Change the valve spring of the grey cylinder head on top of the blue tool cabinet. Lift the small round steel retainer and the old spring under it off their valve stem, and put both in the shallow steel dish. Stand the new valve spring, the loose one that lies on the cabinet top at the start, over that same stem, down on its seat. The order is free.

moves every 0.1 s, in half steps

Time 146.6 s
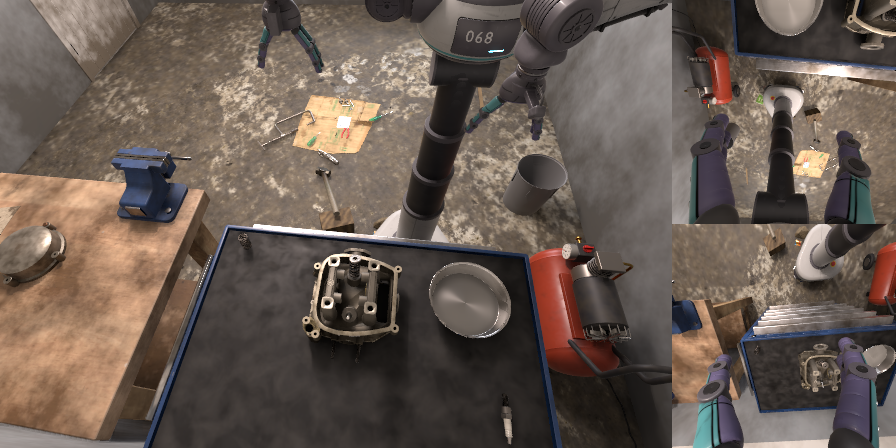C558 R476579378500600500599500485083t500450596i508549597m492549597e511520418 L559594350500600500401500515083t500550596i508451597m492451597e612546368

hold
R503506494498504500500t500504500i500496500m500496500
R508514485496512498500t500507500i500493500m500493500e513504477
R515522476497520496500t500510500i500490500m500490500e516508466
R519532464495528495500t500510500i500490500m500490500e508510465
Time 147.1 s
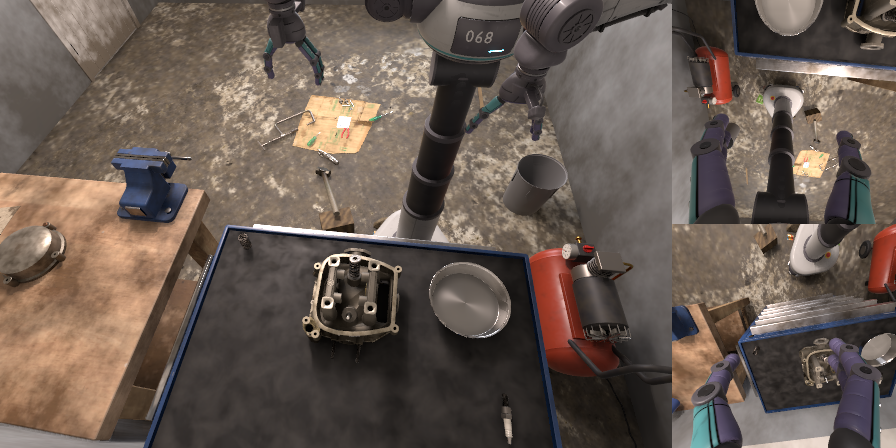C558 R478583374502600497597497474070t500459596i508540597m492540597e513521414 L559594350500600500401500515083t500550596i508451597m492451597e612546368

R519538458491534495500t500509500i500490500m500490500e504512466
R521538458491534493500t500507500i500489500m500489500
R523538459491534493500t500506500i500489500m500489500
R524538457491534495500t500505500i500490500m500490500
R524538457493534495500t500506500i500496500m500496500
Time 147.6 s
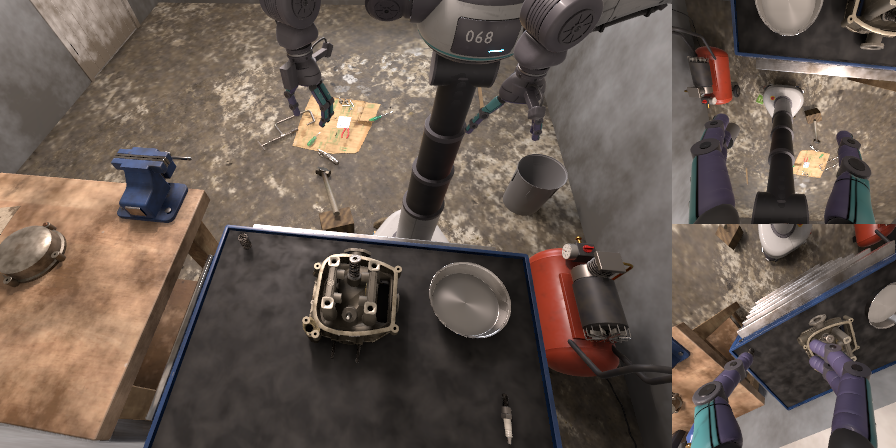C558 R484594362505599488582489445045t500469597i508525597m492525597e514525405 L559594350500600500401500515083t500550596i508451597m492451597e612546368

R521540458493534493500t500507500i500497500m500497500
R521540458491534493500t500502500i500495499m500495499
R521538458491534493500t500516496i500483496m500483496
R523538459491534493500t500499500i500499500m500499500
R525538459491536495500t500500499i500504501m500504501
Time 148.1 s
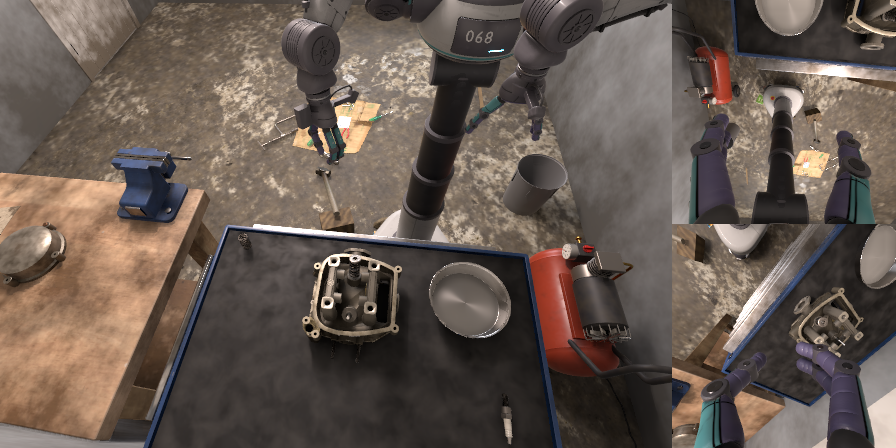C558 R490606350506597478559479422028t500478596i508517596m492517596e515531396 L559594350500600500401500515083t500550596i508451597m492451597e612546368

R525540459491536495500t500498501i500506501m500506501
R523542459491534493500t500499500i500504500m500504500
R521540458491534493500t500500501
R521538460491534495500
R523538461491534495500
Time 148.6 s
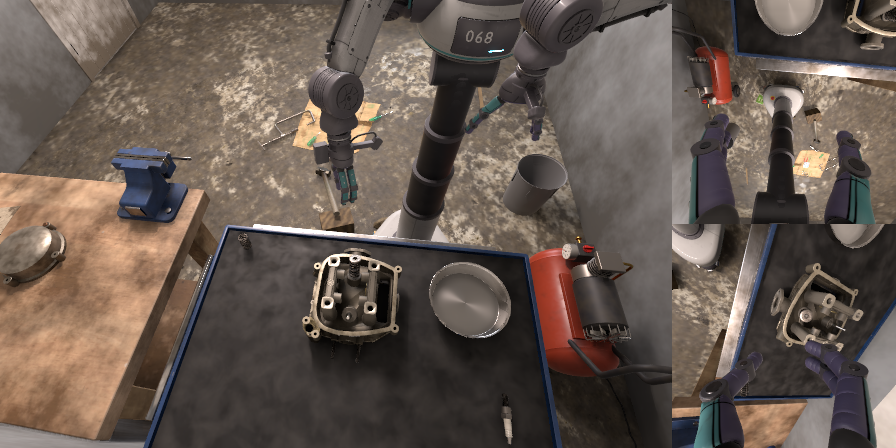C558 R497617338502595468528469409035t500476597i508523597m492523597e518539387 L559594350500600500401500515083t500550596i508451597m492451597e612546368

R525538459491534493500
R524540457493534493500t500500499
R520544456493534495500
R513548463491532495500
R506548470493526495500
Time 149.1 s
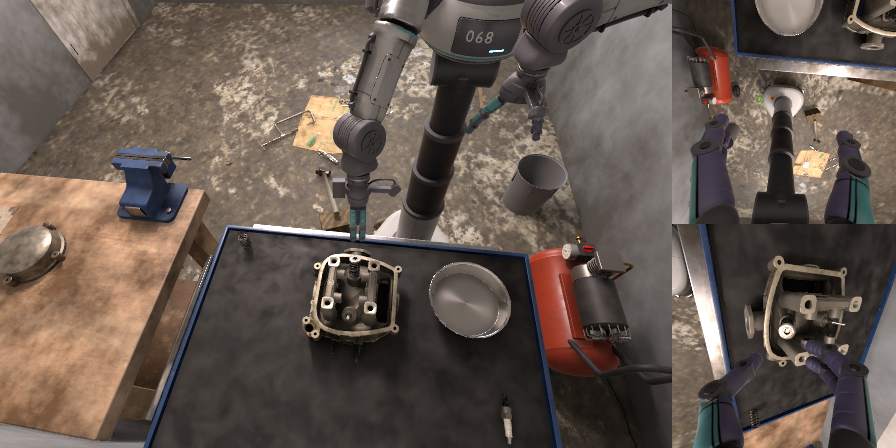C558 R501629326496592461497461408035t500476596i508523597m492523597e522550379 L559594350500600500401500515083t500550596i508451597m492451597e612546368

R499542478495520495500
R498530486496514498500
R499518494498508500500
hold
hold
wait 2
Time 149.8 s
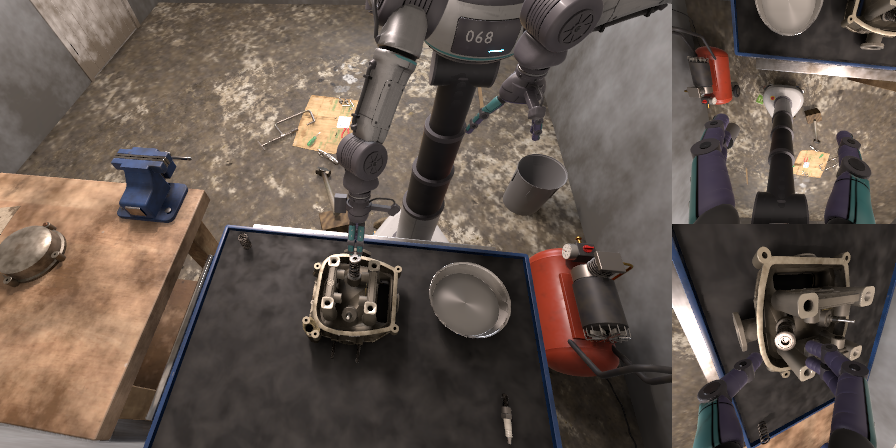C558 R501635324494591460487459410035t500476596i508523597m492523597e522557376 L559594350500600500401500515083t500550596i508451597m492451597e612546368

R497510494498500500500
R495524489
R496534487
R496536485
R498530488
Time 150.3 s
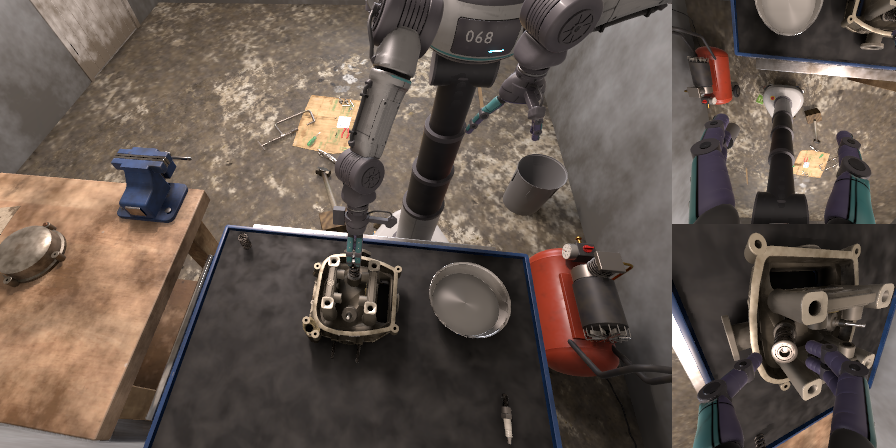C558 R500642321494591459487459410035t500476596i508523597m492523597e520565374 L559594350500600500401500515083t500550596i508451597m492451597e612546368

R497522490
R499512496
R500504500
hold
hold
R500500500t500503500i500497500m500497500
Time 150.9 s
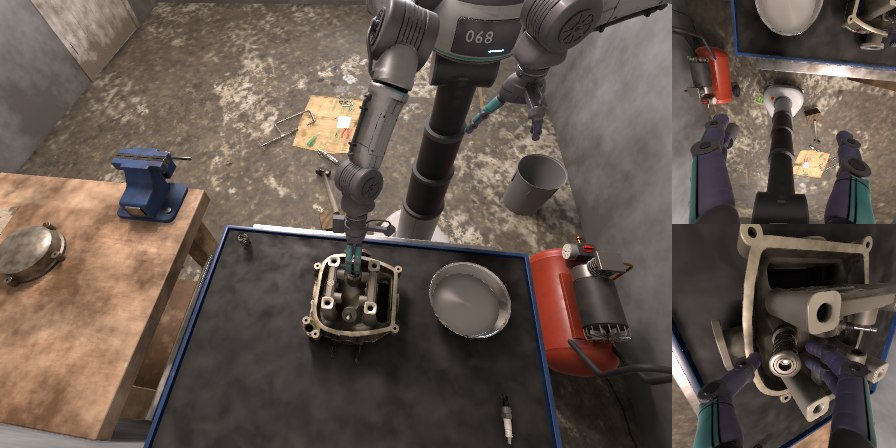C558 R500645319494591459487458410035t500476596i508523597m492523597e520568374 L559594350500600500401500515083t500550596i508451597m492451597e612546368

R500500498t500505500i500495500m500495500
hold
R500500500t500504500i500495500m500495500
Rt500504500i500495500m500495500
Rt500504500i500495500m500495500
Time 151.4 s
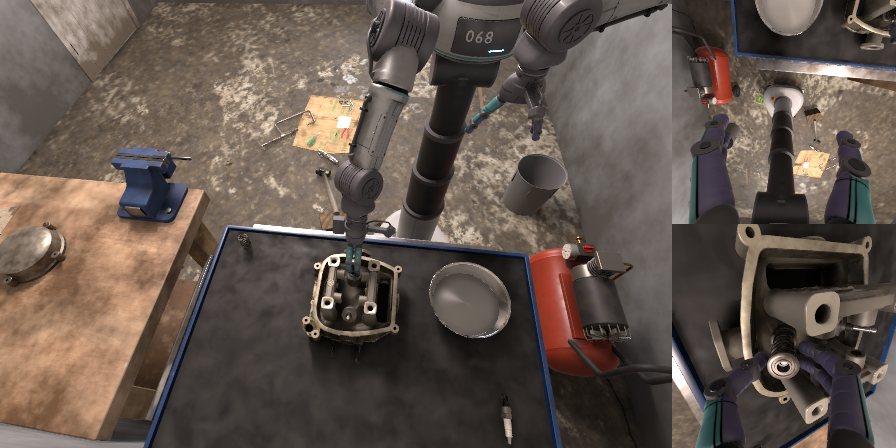C558 R500645319494591459487458410023t500482596i508516597m492516597e520569373 L559594350500600500401500515083t500550596i508451597m492451597e612546368

Rt500504500i500495500m500495500
R500498502t500504500i500495500m500495500
R501488506t500499500i500499500m500495500
R502474512t500501500m500499500
R506460519t500507498i500495498m500496498e509456509
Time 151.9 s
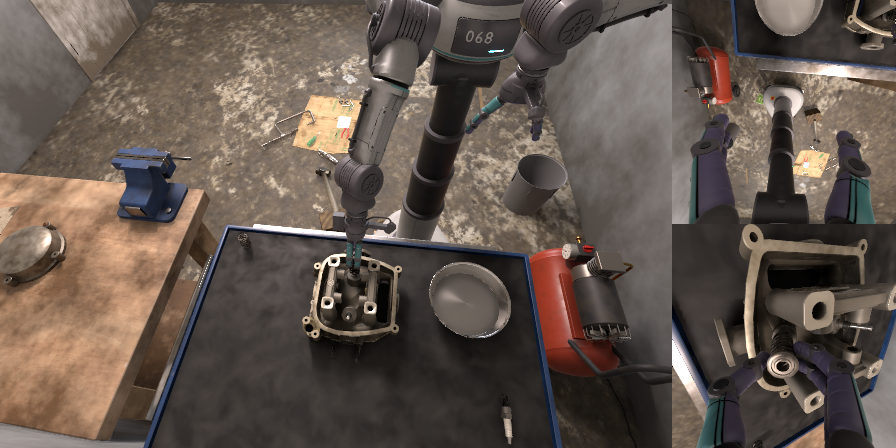C558 R500643320494591459487459410018t500483596i508513597m492511597e520565374 L559594350500600500401500515083t500550596i508451597m492451597e612546368

R505450523t500512496i500492497m500493497e512448514
R503452523t500513495i500490496m500492497e508450515
R504460519500500498500i500488496e506460515
R503478510i500486495m500497499
R500492504t500507498i500487496
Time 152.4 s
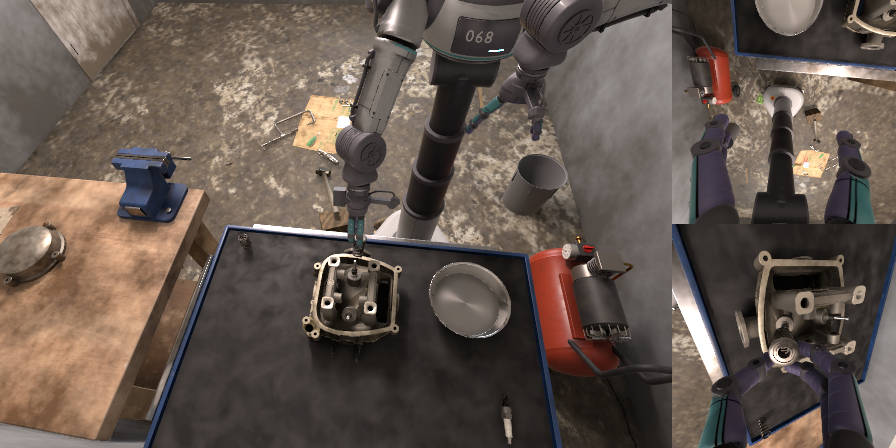C558 R501632325495591459487459410010t500488595i508514597m492505594e522554378 L559594350500600500401500515083t500550596i508451597m492451597e612546368

hold
hold
R501486506t500508497
R505474509
R522474503496496501500
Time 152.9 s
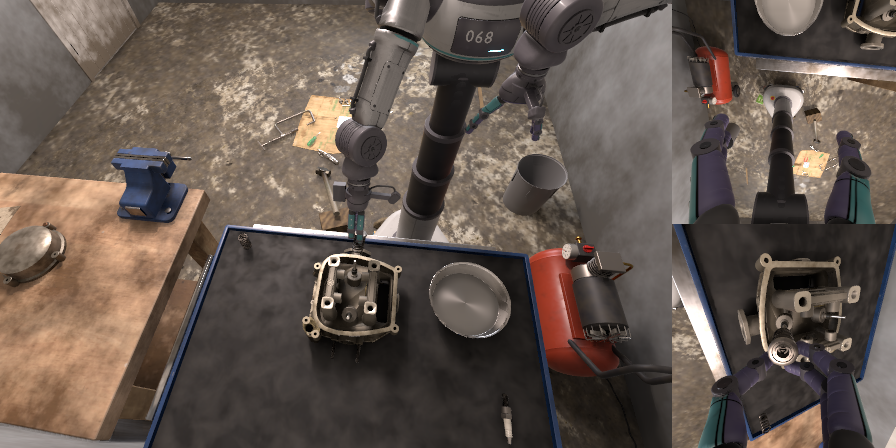C558 R501629326495591459487459410011t500487596i508514597m492505594e523552379 L559594350500600500401500515083t500550596i508451597m492451597e612546368

R541482493490490501500
R561498477484486498500
R577512463480484498500
R588520455478480499500
R595522451478478499500
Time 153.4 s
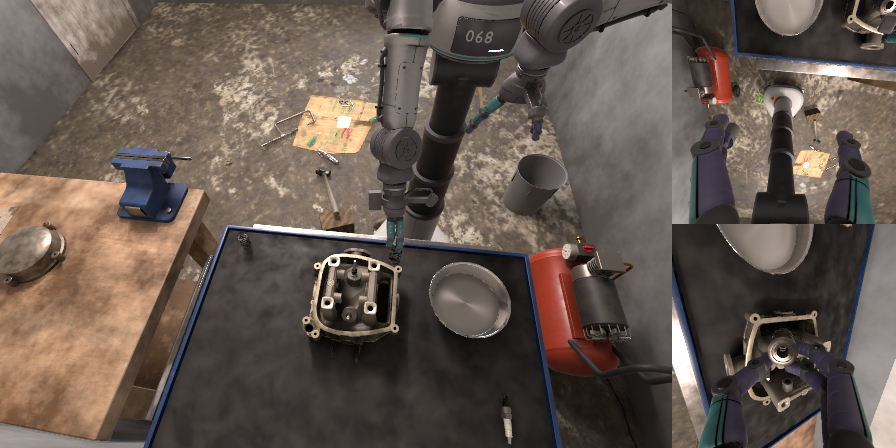C558 R520630318502584445499445416011t500487596i508514597m492505594e520552378 L559594350500600500401500515083t500550596i508451597m492451597e612546368

R593522449478480499500
R589522449478480499500t500510496i500487495m500498499
R589526451478480497500t500511495i500486494m500497498
R584534456478482497500t500512495i500485494m500497499
R568550468484486500500m500497499
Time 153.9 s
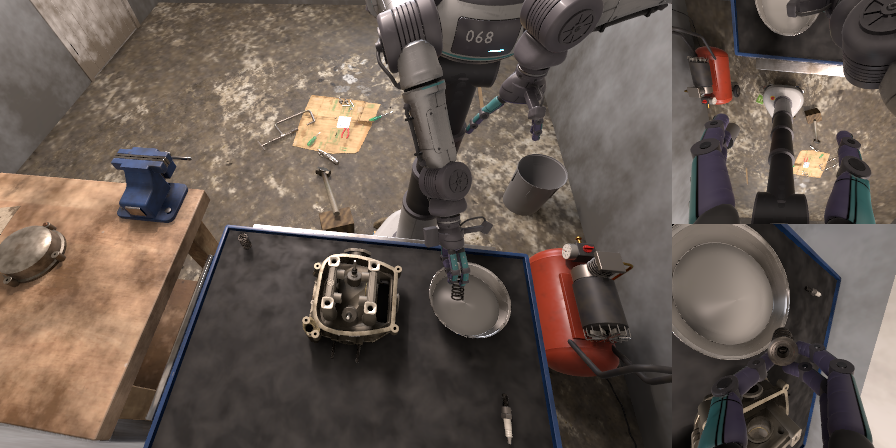C558 R545637304514570431513429431009t500488595i508514597m492503593e523571373 L559594350500600500401500515083t500550596i508451597m492451597e612546368

R553564482490492499500i500484494
R539562493494496499500t500508497i500485494m500500501
R522552499t500503499i500488496m500504502
R512538501498498500500t500502499i500490496m500505502
R504526500t500503499
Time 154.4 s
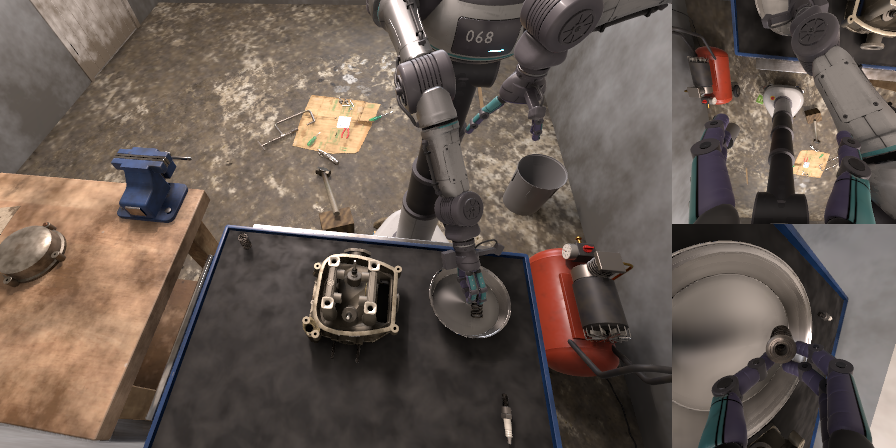C558 R554652302518567428516426435010t500487596i508513597m492504594e532591375 L559594350500600500401500515083t500550596i508451597m492451597e612546368

R500514500t500505499i500492497
Ri500493498
Rt500505498m500499500
Rt500505498i500498500m500497499
Rt500499502i500502503m500501502
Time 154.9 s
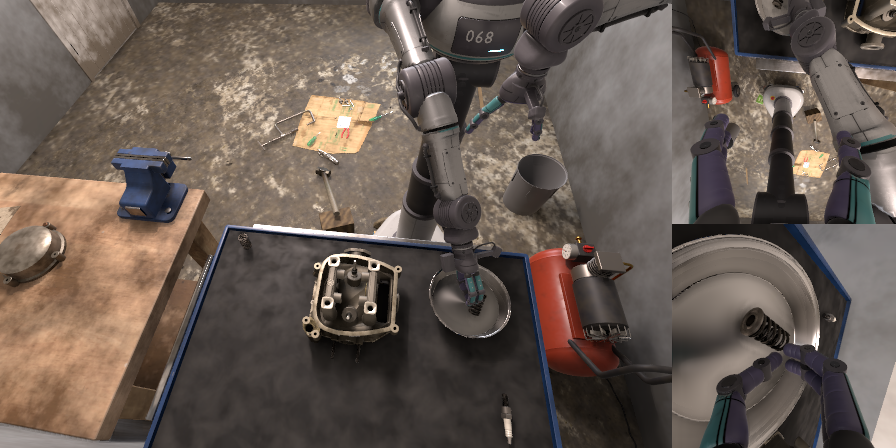C558 R554654302518567428516425435000t500494594i508505594m492505595e533593376 L559594350500600500401500515083t500550596i508451597m492451597e612546368

Rt500500502i500500502m500499502
Rt500501502i500499502m500499502
Rt500503501i500496501m500496501
R496494503t500495500i500505500m500506500e485488494
R493480505502500500500t500491500i500510500m500510500e469468486
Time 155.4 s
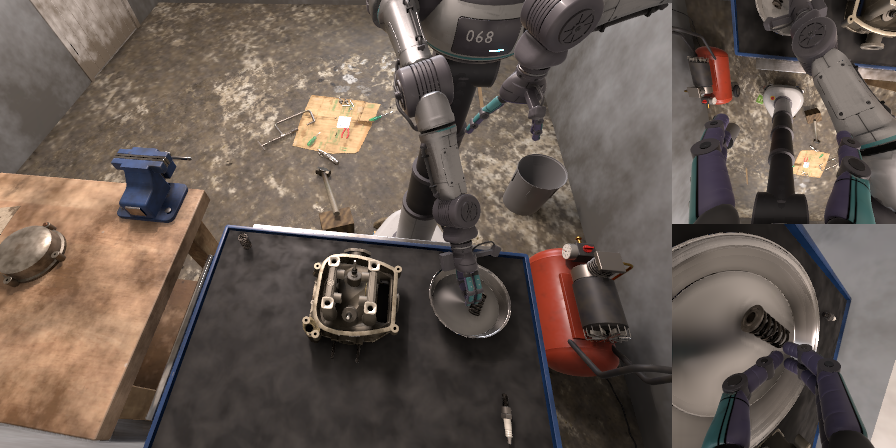C558 R553653302518567428516426435003t500492596i508506597m492506597e532592376 L559594350500600500401500515083t500550596i508451597m492451597e612546368

R491458507502500502500t500488500i500513500m500514500
R488440513502498502500t500488500i500513500m500513500
R473432519503498504500t500489500i500511500m500512500
R449434524507496509500
R424446527510496513500
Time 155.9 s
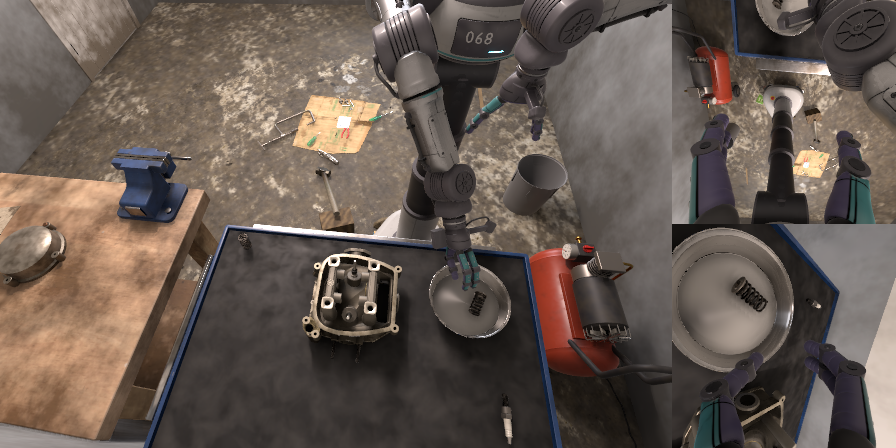C558 R544637307515571431522429433035t500477596i508522597m492523597e521571373 L559594350500600500401500515083t500550596i508451597m492451597e612547368

R407466531512496516500
R399476534514496518500
R397476535516494518500
R397478533514494518500
R397482531514496518500
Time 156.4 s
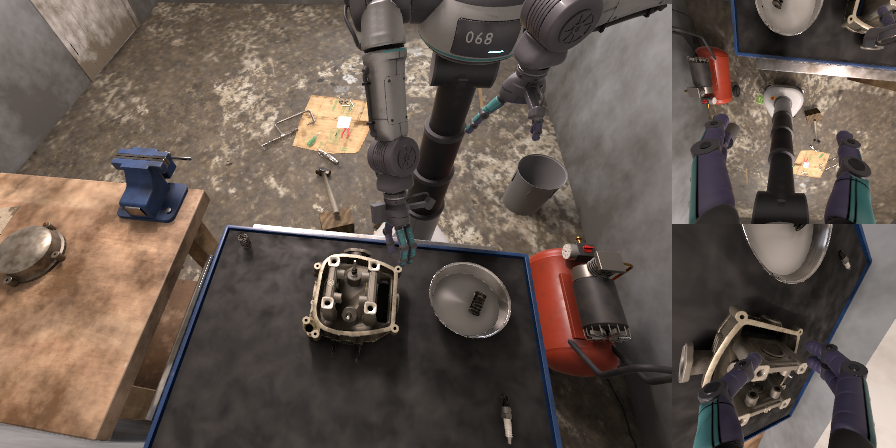C558 R516630316506581441536443426036t500476596i508523597m492524597e511555378 L559594350500600500401500515083t500550596i508451597m492451597e612547368

R395488531516496518500
R395492531514494518500
R397500531514494518500
R399506532516496520500
R401512532514496520500e482510500
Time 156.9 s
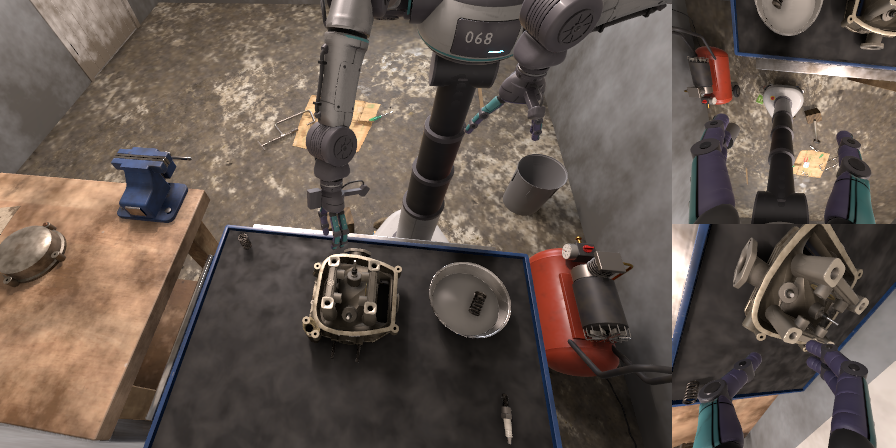C558 R487630325493588454548462421037t500476596i508523597m492524597e505552381 L559594350500600500401500515083t500550596i508451597m492451597e612547368

R403516532514494518500
R403518532514494518500
R401522532514496518500
R399522532514496520500
R397522533514494520500
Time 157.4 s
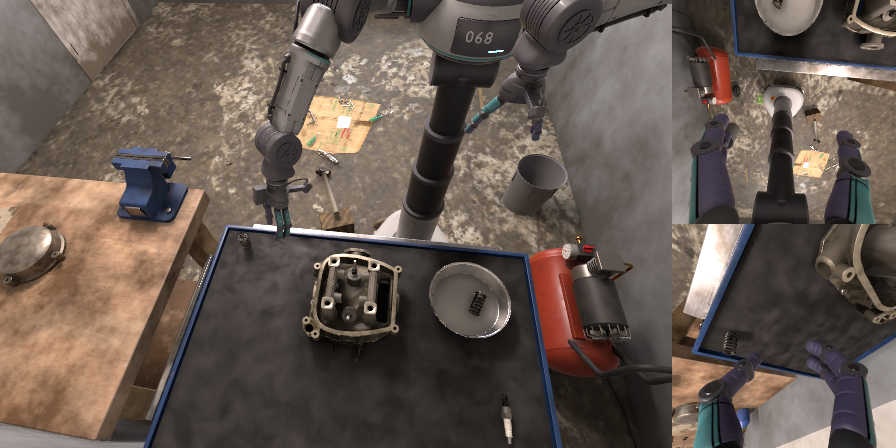C558 R459636334480591465557482420037t500476596i508523597m492524597e496559381 L559594350500600500401500515083t500550596i508451597m492451597e612546368

R401524534514494518500
R405526532514496516500
R426534525512496516500
R458548515507496511500
R481548508503498506500
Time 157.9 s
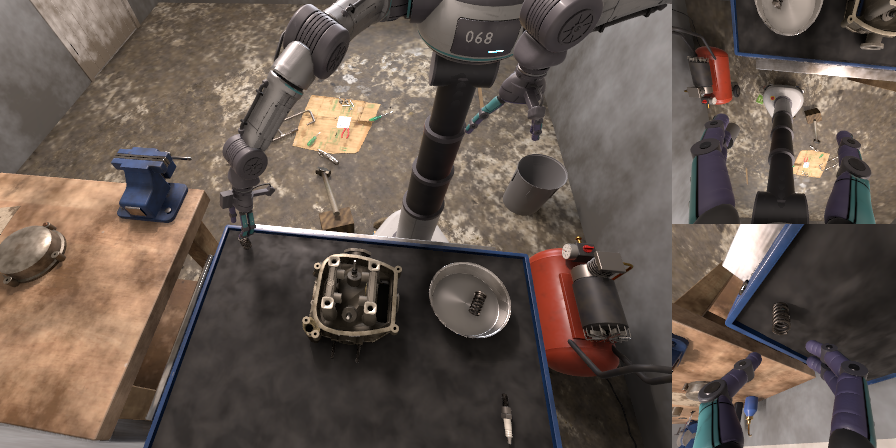C558 R440647341469591474562498421037t500476596i508523597m492524597e487574383 L559594350500600500401500515083t500550596i508451597m492451597e612546368

R492538503501500504500
R498522500502500502500
R500510500
hold
hold
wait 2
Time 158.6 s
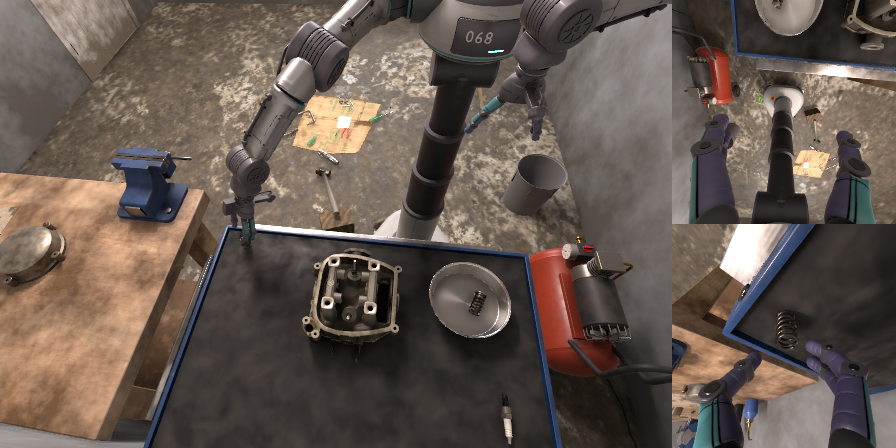C558 R439651341468591475562500421037t500476596i508523597m492524597e487581383 L559594350500600500401500515083t500550596i508451597m492451597e612546368

R500510498
R500522496
R500526496
R500522496
R502514498
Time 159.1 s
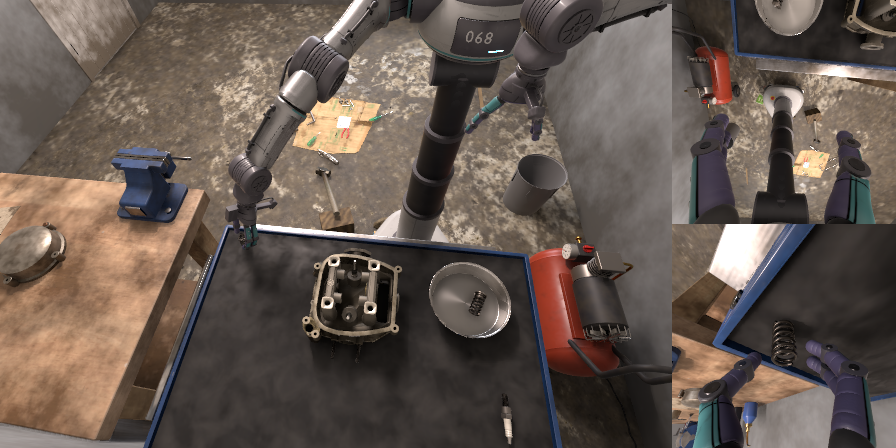C558 R439656340468591475562500422037t500476596i508523597m492524597e487588384 L559594350500600500401500515083t500550596i508451597m492451597e612546368

hold
hold
hold
R500500502t500503500i500496500m500496500
R500502504t500505500i500495500m500495500
Rt500505500i500495500m500494500
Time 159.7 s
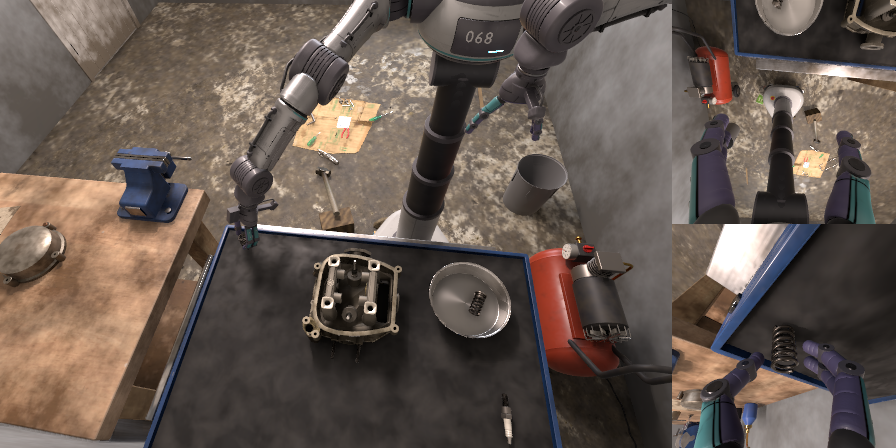C558 R439657341468591475562500422030t500479596i508520597m492520597e487589385 L559594350500600500401500515083t500550596i508451597m492451597e612546368

Rt500505500i500494500m500494500
Rt500505500i500494500m500494500
Rt500505500i500494500m500494500
Rt500505500i500494500m500494500
Rt500505500i500494500m500494500
Rt500502499i500498499m500498499
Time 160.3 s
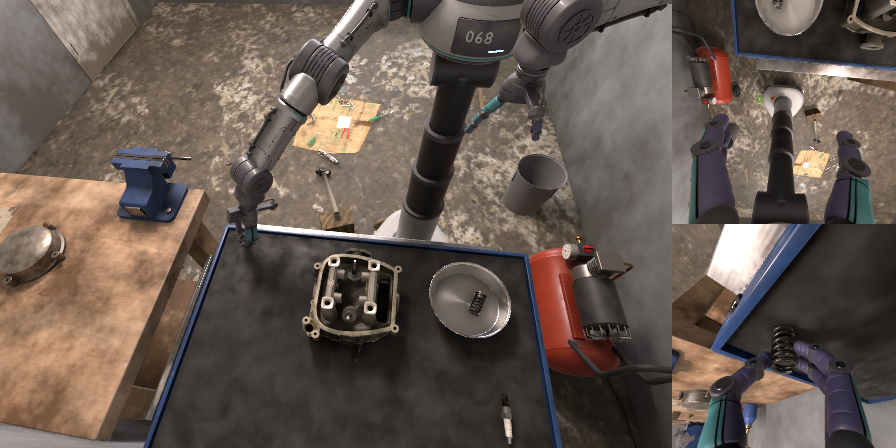C558 R439657341468591475562500421017t500485597i508513598m492513598e487589385 L559594350500600500401500515083t500550596i508451597m492451597e612546368

Rt500507497i500494497m500495497
R502492500t500512495i500490496m500491496
R504480500t500515494i500488496m500489496
R504470499i500488496
R504464497
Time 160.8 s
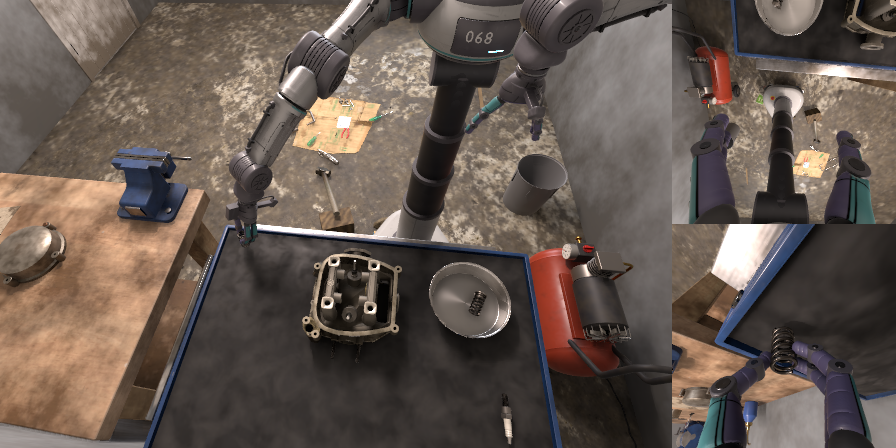C558 R440653341468591475562500421015t500486596i508512597m492511596e487584383 L559594350500600500401500515083t500550596i508451597m492451597e612546368

R504464497
R504468499
R502482500
hold
hold
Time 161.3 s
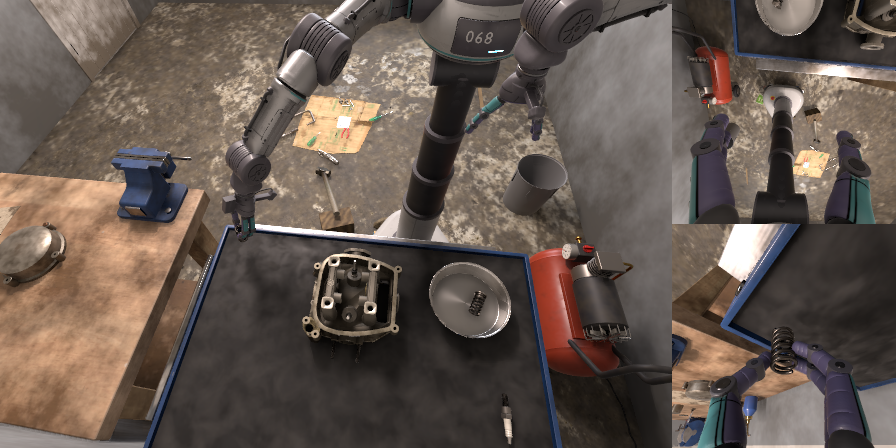C558 R440647340468591475562500422015t500486596i508512597m492511597e488577382 L559594350500600500401500515083t500550596i508451597m492451597e612546368

R512492498496504498500
R527486495494510497500
R541478491493516495500
R552470488489522493500e542456483
R566464486487526492500
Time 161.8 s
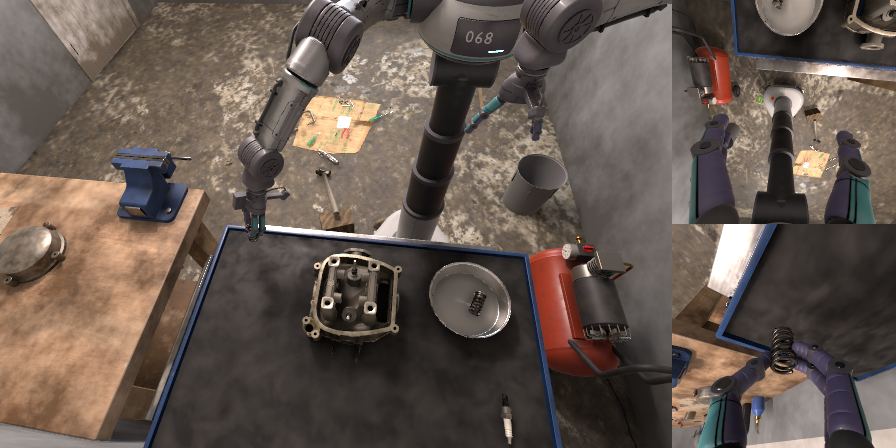C558 R449643338469591472552492415015t500486596i508512597m492511597e494569380 L559594350500600500401500515083t500550596i508451597m492451597e612546368

R576460485485528492500
R578460486483530490500
R578462486483530490500
R580466486485530490500
R585472484485530490500
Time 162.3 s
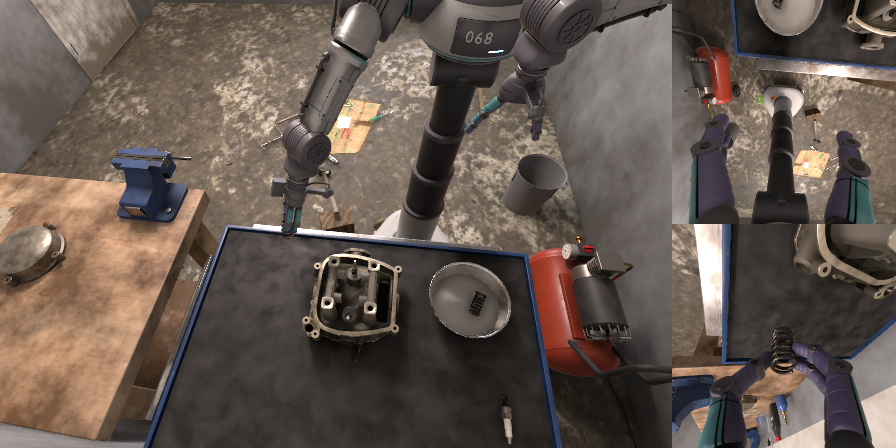C558 R471632334468589468525475406015t500486596i508512597m492511597e512556378 L559594350500600500401500515083t500550596i508451597m492451597e612546368

R587480483483530492500
R589486483483530492500
R587492483485528490500
R581498482487526490500e564508506
R565510480489520493500e532508502
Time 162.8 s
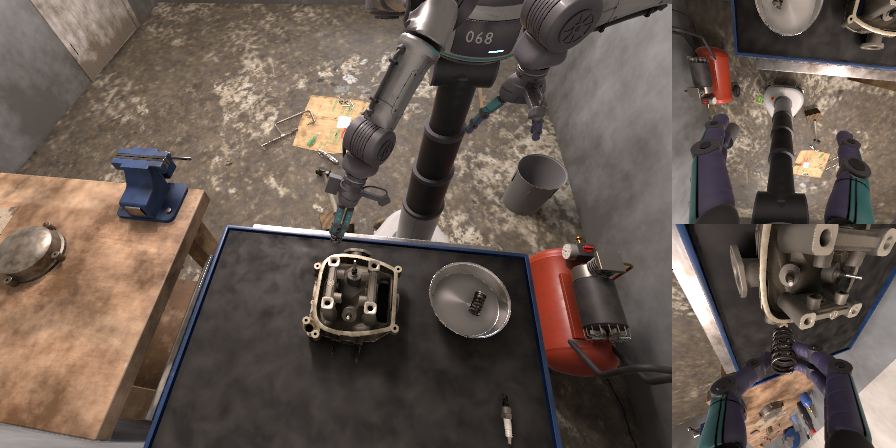C558 R494629328466587464496460408015t500486596i508512597m492511596e534556378 L559594350500600500401500515083t500550596i508451597m492451597e612546368

R545520479491516495500e508514497
R524522483494510497500e499518494
R508522487496506498500t500514494i500488495m500492497
R501514494
hold
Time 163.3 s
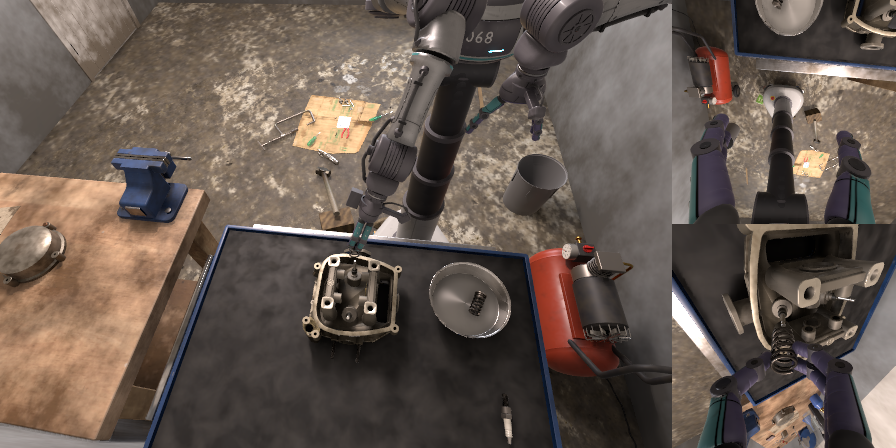C558 R501634324465586463487456411014t500486596i508512597m492511597e534560377 L559594350500600500401500515083t500550596i508451597m492451597e612546368

hold
hold
R500500500
R500502498500500498500
R500506496501498494500
R499512492501496494500
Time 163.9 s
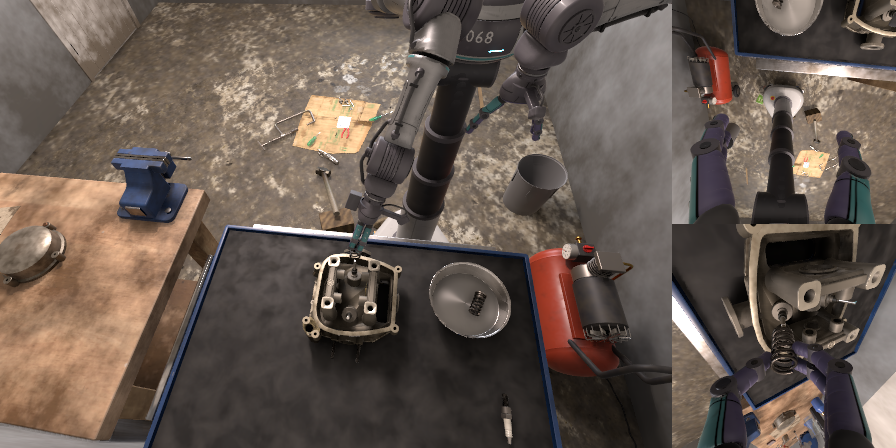C558 R501635323468587462487457411014t500486596i508512597m492511597e533560377 L559594350500600500401500515083t500550596i508451597m492451597e612546368

R498520488
R498528488498498498500
R497532490492500499500
R499530492490500501500
R500522496492500501500
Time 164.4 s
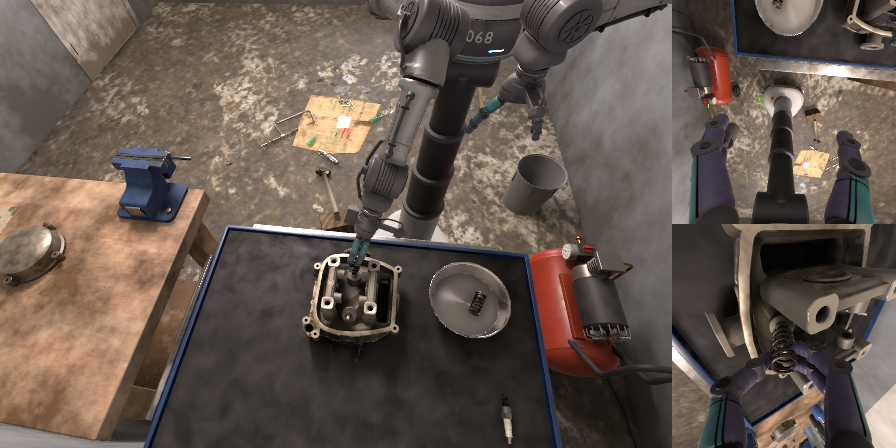C558 R500643320469585458488452413014t500486596i508512597m492511597e530567374 L559594350500600500401500515083t500550596i508451597m492451597e612546368

R500514500494500501500
R498510498496500501500
R499506496496500501500
hold
R500500496
